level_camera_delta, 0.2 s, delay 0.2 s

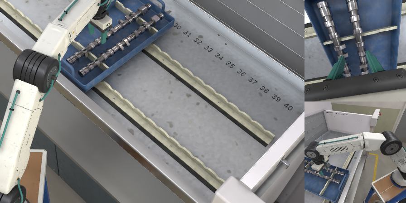R -85 1489 1360, 0 100 1, -74 0 67, 56. Camera 1632, 7 81 58, 100 -9 0

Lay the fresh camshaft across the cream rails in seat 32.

R539503463500501500500
